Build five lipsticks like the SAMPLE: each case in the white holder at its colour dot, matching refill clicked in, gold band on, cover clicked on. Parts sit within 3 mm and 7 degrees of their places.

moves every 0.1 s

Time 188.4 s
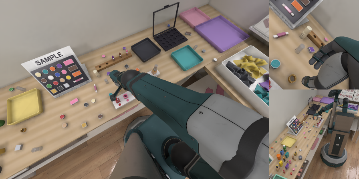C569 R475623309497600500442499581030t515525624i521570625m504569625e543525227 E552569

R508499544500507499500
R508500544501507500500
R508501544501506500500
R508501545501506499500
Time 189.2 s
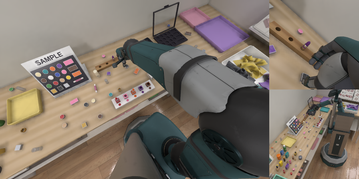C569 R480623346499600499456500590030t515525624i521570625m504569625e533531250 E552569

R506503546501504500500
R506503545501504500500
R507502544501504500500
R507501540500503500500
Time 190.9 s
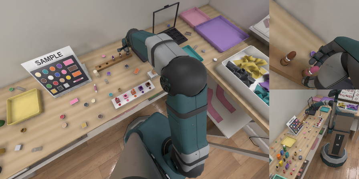C569 R484637379500600500465500594030t515525624i521570625m504569625e527550277 E552569

hold
R500500500t500505500i500495500m500496500
hold
Rt500505500i500495500m500496500
Rt500504500i500495500m500496500
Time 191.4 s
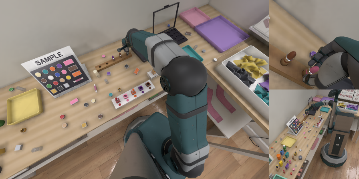C569 R484637379500600500465500594020t515530624i521564625m504565625e527550277 E552569

Rt500504500i500495500m500496500
Rt500504500i500495500m500496500
Rt500504500i500495500m500496500
Rt500504500i500495500m500496500
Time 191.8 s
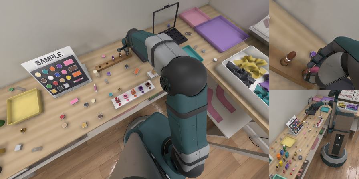C569 R484637379500600500465500594011t515533625i521559626m504560625e527550277 E552569

Rt500499500i500499500m500495500
Rt500501499i500498499m499500500
Rt501510497i499493498m500499499
Rt501518494i499489496m500497498
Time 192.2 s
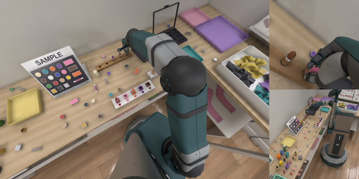C569 R484637379500600500465500594009t516534624i521557626m504559625e527550277 E552569

Rt501518494i499489496m501495498
hold
Ri499489496
Rm500494497
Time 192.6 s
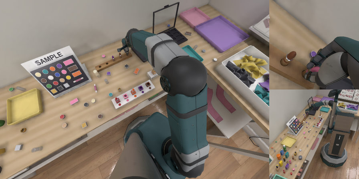C569 R484637379500600500465500594007t515536624i521557625m504559625e527550277 E552569

Rt502517494
Ri499488495
R501498499t502518493
R501496499
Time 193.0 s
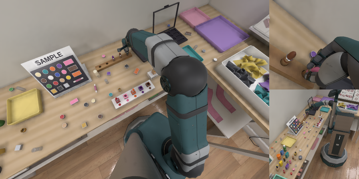C569 R484637378500600500465500594007t515536624i521557625m504559625e527550277 E552569

R501493500t502519493m501494497
R500490501
R501486500
R501483499
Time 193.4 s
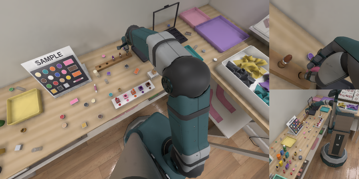C569 R484632379500600500465500594007t515536624i521557625m504559625e527549276 E552569

R501479498
R500477495
R501479487
R502483478500499500500
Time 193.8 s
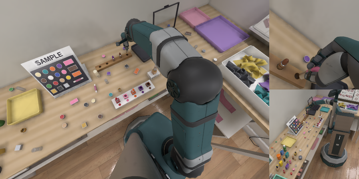C569 R485624375500600500464500593007t515536624i521557625m504559625e529545272 E552569

R501491470500498500500
R500498465500497500500
R499501461500497500500t503519493i500487495m500492497
R499500460499497500500t503521492i499486494m500492496
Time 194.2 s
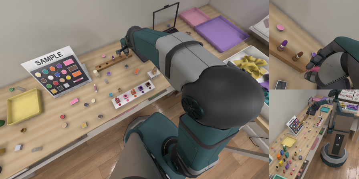C569 R485623360500600501461499592007t515536624i522556625m504559625e531537261 E552569

R500499460499497500500
R500499460499497499500t503521492
R499499459499496500500
R498499459499496500500
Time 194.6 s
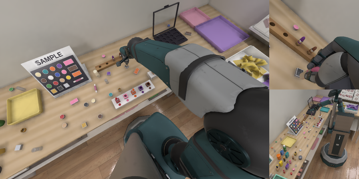C569 R485622343500600500456500590006t515536624i520556625m504559624e535531249 E552569

R497499459499496500500
R498499460499496500500
R499500459500495500500
R499500459500495500500
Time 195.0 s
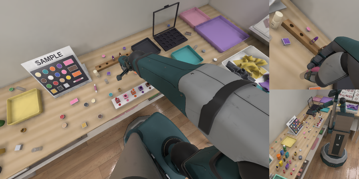C569 R484622326500600501451499587006t515536624i520556625m504559624e539527237 E552569

R498501458499495500500
R498501458499495500500
R498501460499495500500
R499501463499495500500
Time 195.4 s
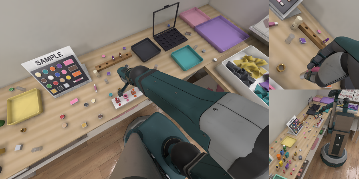C569 R484623310500600500445499583006t515536624i520556625m504559624e545525226 E552569

R499501467499495499500
R498501469499495499500
R499501473500495500500
R499502476500496500500
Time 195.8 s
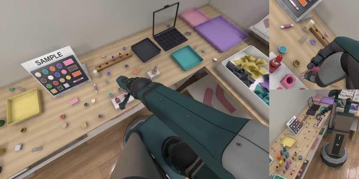C569 R484623298500600501439500579006t515536624i520556625m504559624e550525218 E552569

R499506483499497500500
R499510489
R499512495
R499510498
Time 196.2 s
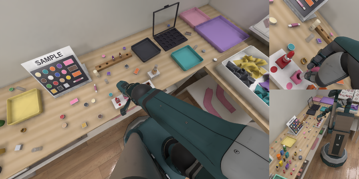C569 R484627294500600500437500578006t515536624i520556625m504559624e551525217 E552569

R499506499
hold
hold
R500500500
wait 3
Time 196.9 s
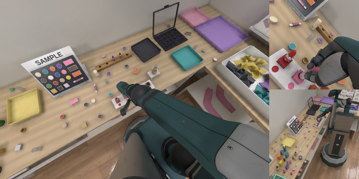C569 R484628294500600500437500578006t515536624i520556625m504559624e550525218 E552569

R499501499501500501500
hold
R499501499501500501500
hold
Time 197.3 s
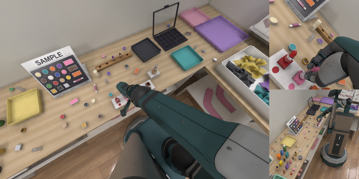C569 R483629293499600501437499578006t515536624i520556625m504559624e551525218 E552569

hold
R500500500501500500500
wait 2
R500500500500500500500
hold
R501501500
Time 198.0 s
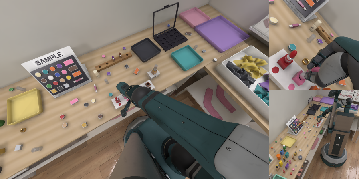C569 R483629293498600501437498578006t515536624i520556625m504559624e551525218 E552569

R501501499
R501502499
R500503500
R500503501
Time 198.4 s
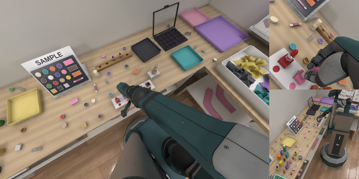C569 R484630293498600501437498578006t515536624i520556625m504559624e550525218 E552569

R499503500
R499504499
R500504499t502521492
R500503500
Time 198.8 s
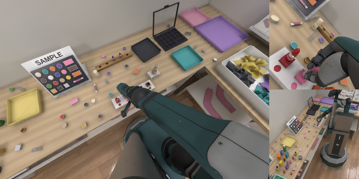C569 R483632293498600501437498578006t515536624i520556625m504559624e549525219 E552569

R500503500
R500503500
R500503500
R500503501
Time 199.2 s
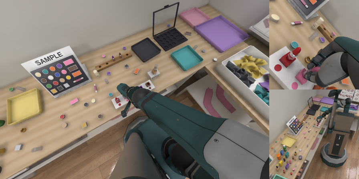C569 R483633293498600501437498578006t515536624i520556625m504559625e549525220 E552569

R500503501
R500503500
R501503499
hold
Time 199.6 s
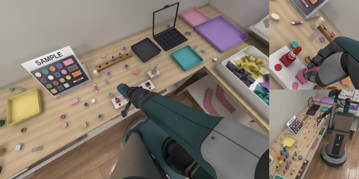C569 R483634294498600502437498578006t515536624i520556625m504559624e548525221 E552569

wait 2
Rt501511497i500493498m500496499
Rt500499500i500499500m500499500
Rt500498500i500502500m500502500
Rt500496500i500504500m500504500
Rt500490500i500512500m500510500
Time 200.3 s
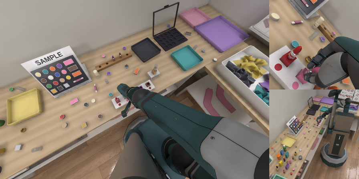C569 R483634293498600501437498578011t514533624i520558625m503561625e548525221 E552569

Rt501487500i500516500m501513500
Rt501491500i500511500m501508500
R500500500i501504500
hold
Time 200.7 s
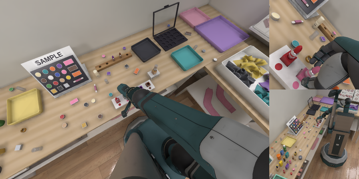C569 R483634293498600501437498578035t515522624i521572625m504572625e548525221 E552569

hold
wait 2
R501497500m500501500
R501494500t500506499i500497499m500499500
R500491500t500502500i500498500m500498500
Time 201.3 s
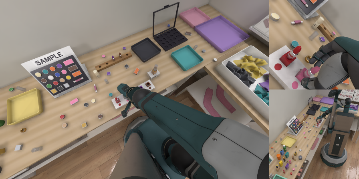C569 R484633293499600501437498578034t515523624i521571625m504572625e549525220 E552569

R499488501t500507499i500495499
R499483502t501515497i499491498m500495499
R498480505t500503500i500499500m500499500
R496484512500501500500t500494501i500504501
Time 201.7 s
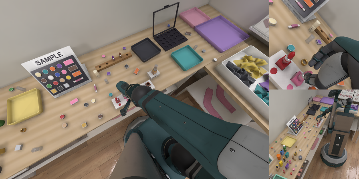C569 R483627294499600502437498578017t516534622i521564624m504568624e551525217 E552569

R493489519500502500500t499490502m500502501
R492496526499503500500
R490499532500503500500
R488500537500503500500
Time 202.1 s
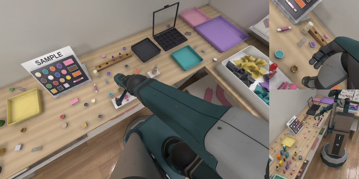C569 R480624305499600501440499580030t515524624i521569625m504570625e546525224 E552569

R487500540500503500500
R487500541500503500500
R487500543500503500500
R487500544500503500500
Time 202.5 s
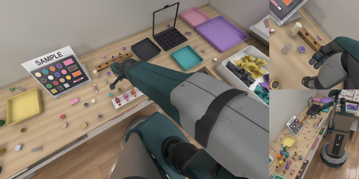C569 R474624322500600500444500583030t515524624i521569625m504570625e537527237 E552569

R487501544501503500500
R487501544501502500500
R487500544501502500500
R487499543501502500500
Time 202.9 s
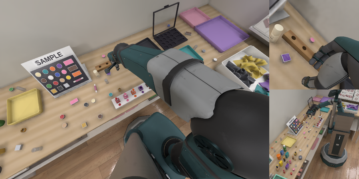C569 R468624340500600500446500584030t515524624i521569625m504570625e529533251 E552569

R488499541501502501500
R488500539500502501500
R489501536500502500500
R490505531
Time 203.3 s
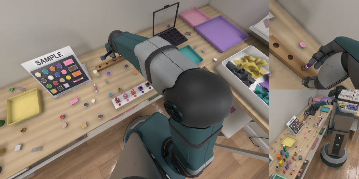C569 R463624356500600499449501586030t515524624i521569625m504570625e523540263 E552569

R491509526501501500500
R494515518
R497520510
R499520503
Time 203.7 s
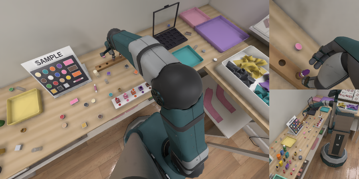C569 R460630364500600499450501586030t515524624i521570625m504570625e520547270 E552569

R500517500
R500514500
R499512500
R499508500
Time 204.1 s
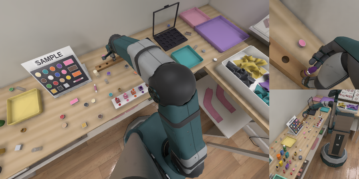C569 R460637365500600500450500586030t515524624i521570625m504570625e518549272 E552569

R500504499
hold
R500500500
hold
hold
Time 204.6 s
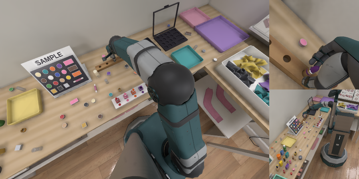C569 R460638365500600500450500586030t515524624i521570625m504570625e518549272 E552569

Rt500506500i500496500m500495500
hold
Ri500496500m500495500
Rt500504500i500496500m500495500
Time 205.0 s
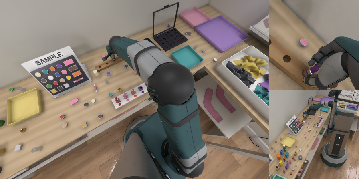C569 R460638365500600500450500586020t515530624i521565625m504564625e518549272 E552569

Rt500504500i500496500m500495500
Rt500504500i500496500m500495500
Rt500504500i500496500m500495500
Rt500504500i500496500m500495500
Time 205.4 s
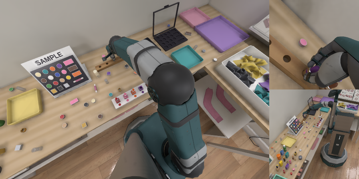C569 R460638365500600500450500586011t515534625i521561625m504559626e518549272 E552569

Rt500499500i500496500m500499500
Rt500501499i500499500m500499499
Rt501510497i500496498m500496498
Rt502520493i499491496m500494497
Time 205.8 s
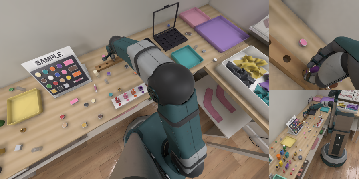C569 R460638365500600500450500586009t516534624i521559625m504558625e518549272 E552569

Rt502521493i499489496m500493497
Rt501516495i499491497
Rt501515495
hold
hold
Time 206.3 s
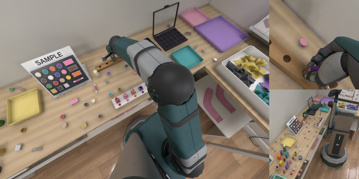C569 R460638365500600500450500586007t516536624i521559625m504558625e518549272 E552569

R500498500
R500495500
R500492500
R500489500
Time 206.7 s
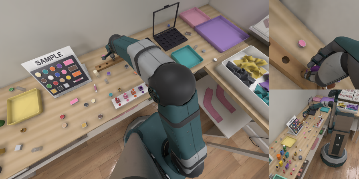C569 R460635365500600500450500586007t516536624i521559625m504558625e519549272 E552569

R500485500
R501482500
R502480499
R503477497t500514495
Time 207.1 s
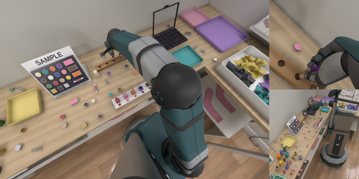C569 R460628365500600500450500586007t516536624i521559625m504558625e520547270 E552569

R508478490500501500500
R514482483
R520489477500501500500
R523496474500501500500t500516494i500489496
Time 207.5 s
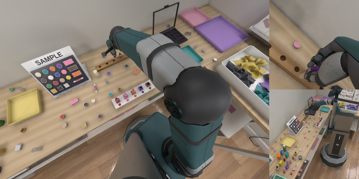C569 R465622359500600500451500587007t515536624i521559625m504558625e524540263 E552569

R525500471500502500500t500517494
R526500469t500519493i500487495m501492497
R526499467500501500500t501521491i499486494m501491496
R526499467500502500500t502521492i499487495
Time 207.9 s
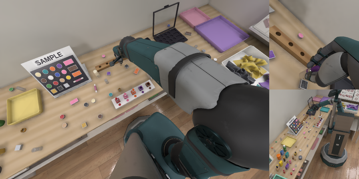C569 R477621344499600501453498588006t514537624i522558625m504558626e532532251 E552569

R527500467
R528500467499502499500
R527499468499502500500
R527499469499502500500
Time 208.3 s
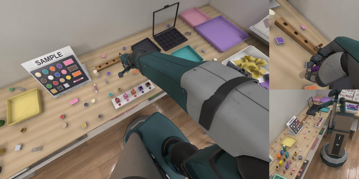C569 R488621330499600501455498590006t514537624i522558625m504558626e539527238 E552569

R527500469500502500500
R527501470500502500500
R525500471499502500500
R523499473499502500500
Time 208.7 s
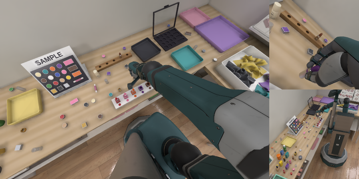C569 R499621317498600502458498591006t514537624i522558625m504558626e546525225 E552569

R522498475499502500500
R521498477500502500500
R518501482500502500500t504521492i498487495
R514506486
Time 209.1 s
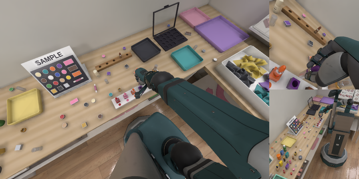C569 R506622309498600502461497592006t514537624i522558625m504558626e552525213 E552569

R508511492499501499500
R504514497
R502513500
R501510500
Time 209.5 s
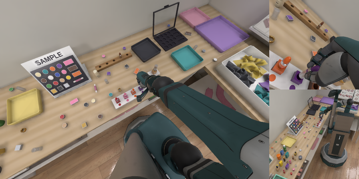C569 R508627307499600501462498592006t515537624i521558625m504558626e551525213 E552569

R500507499
R500505500
hold
hold
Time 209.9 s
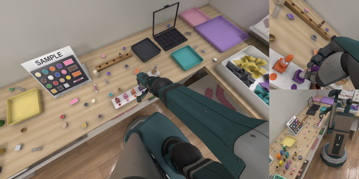C569 R508629307499600501462498592006t515537624i521558625m504558626e551525215 E552569

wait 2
R500501500
R500502501
R500502501
R500502501
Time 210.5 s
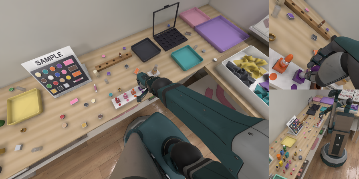C569 R508629307499600501462498592006t515537624i521558625m504558626e550525216 E552569

R499503500
R499503500
R500503499
R501503499
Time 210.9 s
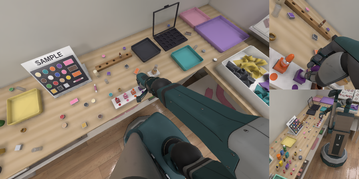C569 R508630307499600501462498592006t515537624i521558625m504558625e550525217 E552569

R500503500
R500503501
R499503501
R500503500
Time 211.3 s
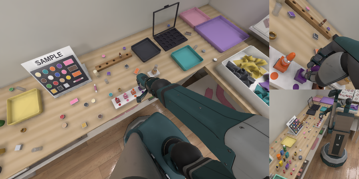C569 R508632308499600501462498592006t515537624i521558625m504558625e549525218 E552569

R500504500
R500504500
R500504500
R501503500t504520492m501490495
